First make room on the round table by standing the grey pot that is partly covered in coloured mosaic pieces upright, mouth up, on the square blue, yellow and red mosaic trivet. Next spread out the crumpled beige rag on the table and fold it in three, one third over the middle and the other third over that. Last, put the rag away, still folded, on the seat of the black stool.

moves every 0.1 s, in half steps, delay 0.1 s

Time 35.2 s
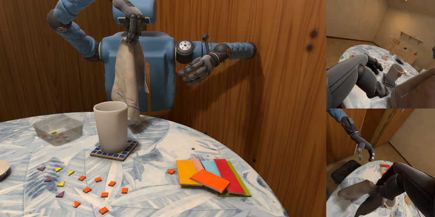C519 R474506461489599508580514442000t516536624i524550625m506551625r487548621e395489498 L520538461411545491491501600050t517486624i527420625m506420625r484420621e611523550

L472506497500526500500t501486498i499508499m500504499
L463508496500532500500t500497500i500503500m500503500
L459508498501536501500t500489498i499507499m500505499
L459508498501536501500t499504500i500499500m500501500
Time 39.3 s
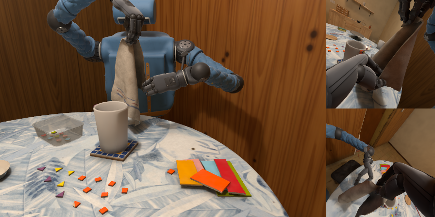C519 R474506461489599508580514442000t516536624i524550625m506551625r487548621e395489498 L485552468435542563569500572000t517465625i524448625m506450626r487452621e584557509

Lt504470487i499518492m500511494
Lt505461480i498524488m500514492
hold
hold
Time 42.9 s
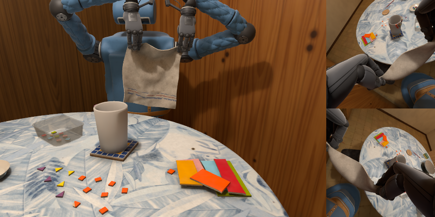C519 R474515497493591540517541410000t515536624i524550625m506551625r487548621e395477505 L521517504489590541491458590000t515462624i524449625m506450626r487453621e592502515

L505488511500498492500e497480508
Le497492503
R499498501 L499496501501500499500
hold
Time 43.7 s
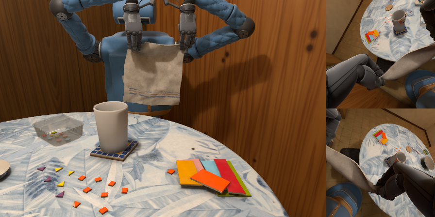C519 R473515498494591542513542410000t515536624i524550625m506551625r487548621e396476506 L523515506494591542487458590000t515462624i524449625m506450626r487453621e592496517

hold
hold
hold
hold
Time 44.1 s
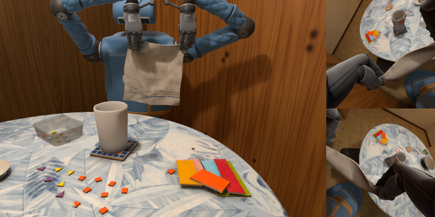C519 R473515498494591542513542410000t515536624i524550625m506551625r487548621e396476506 L523515506494591542487458590000t515462624i524449625m506450626r487453621e592496517

hold
hold
hold
hold
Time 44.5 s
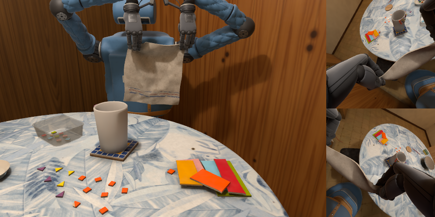C519 R473515498494591542513542410000t515536624i524550625m506551625r487548621e396476506 L523515506494591542487458590000t515462624i524449625m506450626r487453621e592496517

hold
hold
hold
hold
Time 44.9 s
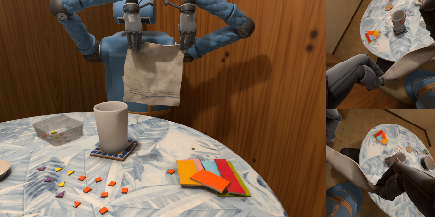C519 R473515498494591542513542410000t515536624i524550625m506551625r487548621e396476506 L523515506494591542487458590000t515462624i524449625m506450626r487453621e592496517

hold
hold
hold
hold
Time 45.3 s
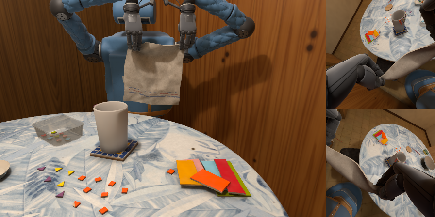C519 R473515498494591542513542410000t515536624i524550625m506551625r487548621e396476506 L523515506494591542487458590000t515462624i524449625m506450626r487453621e592496517

hold
hold
hold
hold
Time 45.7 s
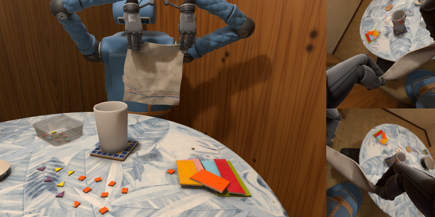C519 R473515498494591542513542410000t515536624i524550625m506551625r487548621e396476506 L523515506494591542487458590000t515462624i524449625m506450626r487453621e592496517

hold
hold
R495520513503506500500 L496518501501506501500e504506504
R494544523506512500500 L493542501503512500500e510512507
R491568531507520502500e486516491 L492566500507518499500e511528497
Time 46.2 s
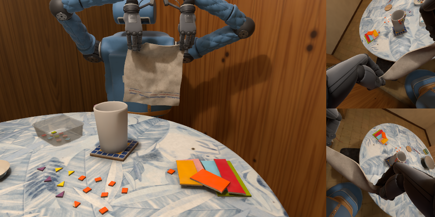C519 R473517499495590543511543410000t515536624i524550625m506551625r487548621e395477505 L523517506495590543489457590000t515462624i524449625m506450626r487453621e592496518

R488582534508524500500e486520488 L492582494508522500500e510542490
R493582507507518499500e492530480 L495584474507518502500e509548489
R499570473503510500500 L501572455503510500500
R506552439499500501500 L507552441497500500500
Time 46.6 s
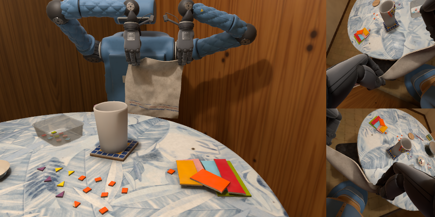C519 R472534504501588548499548412000t514536624i524550625m506551625r487548621e393481503 L522534503501588548502452588000t515462624i524449625m506450626r487453621e595504517

R512534420496492501500 L513532432494492500500
R515526411494490500500 L516524430494488500500
R515526411493490498500 L514524428492488500500
R515532414492490500500e523530484 L516532430492490500500
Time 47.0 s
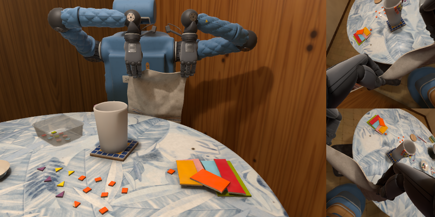C519 R475544487499589547501547411000t514536624i524550625m506551625r487548621e396489498 L524544488499588547499453588000t515462624i524449625m506450626r487453621e595510515

R517538417490492498500e527528485 L518538432490492498500
R520544420490492498500 L521542435489490500500
R523548423489492500500 L521546438489490500500
R523550426487492498500 L521550438489492500500
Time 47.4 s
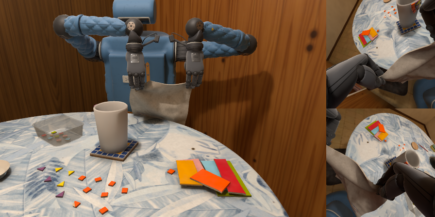C519 R479553468497591541507542409000t515536624i524550625m506551625r487548621e402496494 L528553472497591541492459591000t515462624i524449625m506450626r487453621e595515514

R523550426487492498500 L521552438487492498500
R521550427487494498500e536564485 L521550438487494498500
R521550433486496497500e536584482 L521548438487496498500
R521550435486500497500e537586489 L521548435487498498500
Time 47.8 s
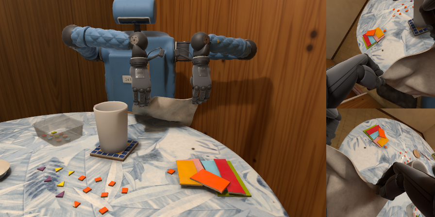C519 R484565451495594534513534407000t515536624i524550625m506551625r487548621e411507491 L533565458495594534488466593000t515462624i524449625m506450626r487453621e595520513

R521548435487500498500e548566498 L521548435487498498500
R520550437487500498500 L520548437487500498500
R518548438486500497500 L518548438487500498500
R515542447489500497500 L515542447487500498500
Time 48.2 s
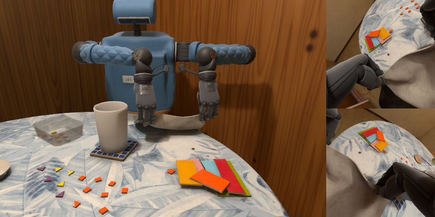C519 R489577436496597526513526404000t515536624i524550625m506551625r487548621e420521490 L538577443496597526487474596000t515462624i524449625m506450626r487453621e594525510

R514534459490500498500 L512534458490500498500
R512528469490500498500 L511526468492498500500
R508522476492500497500t507535483 L508522476492498500500t506464482m500513493
R502512487t505525489i499488494m500496496r499506501 L502510487t505475488i499512494m500505495r499494501
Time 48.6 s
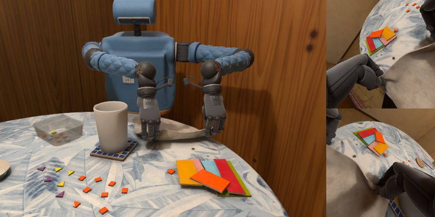C519 R492586425497598519514520403000t515536624i524550625m506551625r487548621e431527492 L542586433497598519486480597000t515462624i524449625m506450626r487453621e591529508

R499500499497500500500t503503498i501508501m500511500r499514501 L499502499t502498497i501494499m500488500r498483502
Rt502487500i502519500m500516500r498524502 L499496501t501515500i502482501m500478501r498481500
Rt502483500i502519500m500514499r498517500 Lt502519500i502479499m500482499r498480500
Rt501483501i502518499m500513500r499510499 Lt501518501i502482500m500487499r499490499
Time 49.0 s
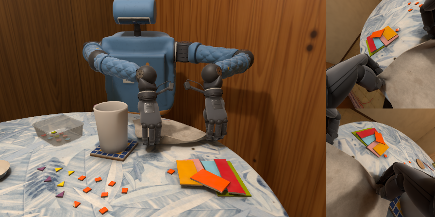C519 R493588423497598517514517403007t516536623i524557625m506560625r486561622e433529493 L542588431497598517486483597005t516463622i524443625m506439626r486439622e591530508

Rt500493500i501508499m500507499r500504498 Lt500508500i501493499m500496498r499494499
Rt500499500i500502500m500504500 Lt500501500i500499500m500499500
hold
hold
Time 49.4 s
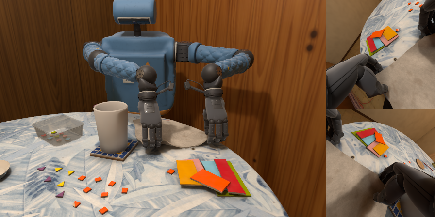C519 R493588423497598517514517403035t517521623i526573625m506572624r485572621e433529493 L542588431497598517486483597035t517479623i526427624m506428625r485428621e591530508

R497494503 L499494501
R499478499 L500478497
R500458494t500498500i500502500m500502500r500502500 L500456494t500502500i500498500m500498500r500498500e493482490
R500436489496496498500 L500434494496496498500e494474494
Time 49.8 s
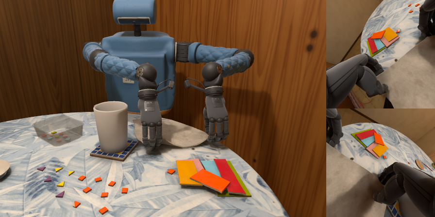C519 R493585422497598517514517403035t517521623i526572625m506572624r485572621e434528493 L543585430497599517486483597034t517479623i526428624m506428625r485427621e591529507

R498424483489490497500 L496424496489490497500e496474496
R493434481482484495500 L489436505485484495500
R489460483482480495500 L484458515482480495500
R492472486485482495500 L486470514482482495500
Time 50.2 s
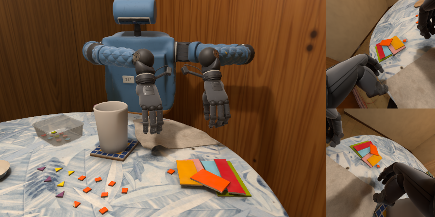C519 R493572418498600508523508403038t517520623i526574625m506574624r485574621e432522493 L541571430498600508477492597038t517480623i526426624m506426625r485426621e591524507

R495478491487488495500 L491478511486488497500
R496488498493494498500 L494488508493494498500
R496496504497498500500
hold
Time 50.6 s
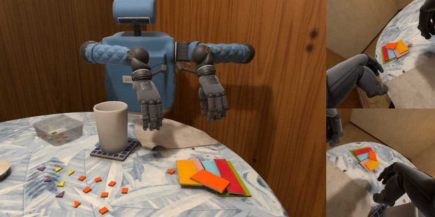C519 R493568415500600500531500405038t517520623i526574625m506574624r485574621e426520491 L540568431500600499469501595038t517480623i526426624m506426625r485426621e592523508

hold
hold
L499496501
hold
R498496504
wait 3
R497504503 L497504503e496526493
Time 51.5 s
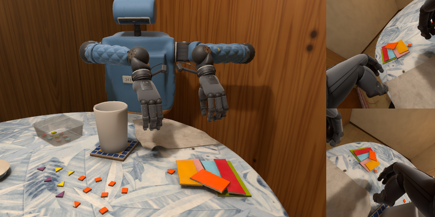C519 R493568415500600500531500405038t517520623i526574625m506574624r485574621e426520491 L540568431500600499469501595038t517480623i526426624m506426625r485426621e592523508

R497520503e500520492 L497520500503500500500e493576487
R496536501501500499500e493532484 L497538500e490614481
R497538500e490536481 L500540500e489622483
R498526504500500500500e490528484 L500528503499500499500e483612485
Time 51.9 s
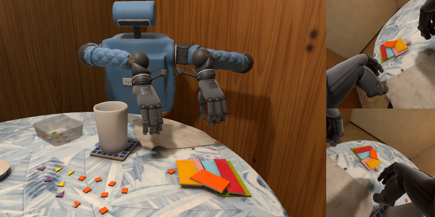C519 R492574415500600500531500405038t517520623i526574625m506574624r485574621e424524489 L539573431500600501469499595038t517480623i526426624m506426625r485426621e591537506

R497508508e493514490 L500508506e479588490
R497494508 Le482552493
L498492504
hold
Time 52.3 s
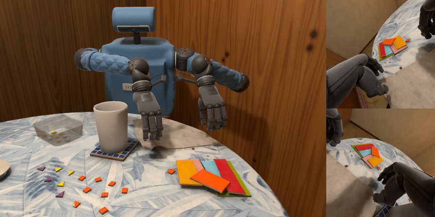C519 R492577415500600500531500405038t517520623i526574625m506574624r485574621e421526486 L540577431500600500469500595038t517480623i526426624m506426625r485426621e588556504

R499500501
R499498501
R503500506 L500500500499504501500
R508504511497504500500 L503504500499510501500
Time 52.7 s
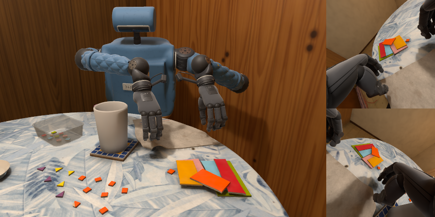C519 R492577415500600501531501405038t517520623i526574625m506574624r485574621e422526487 L540577431500600500469500595038t517480623i526426624m506426625r485426621e588556504

R518508516497508500500e520518503 L506510500499520499500
R525512520500510500500e528524506 L506514497499528499500
R528518520500512500500 L507518496500530500500
R526520519500512500500 L507520496500530500500
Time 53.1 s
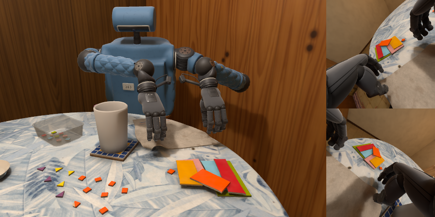C519 R497579418500600500526500403038t517520623i526574625m506574624r485574621e425529487 L541580430500600499483501599038t517480623i526426624m506426625r485426621e590556508

R519524517500508500500e527530508 L506524497500524500500
R511528512500504500500e517536506 L503528500500514500500
R503530506 L499530501
R498528504 L499528501
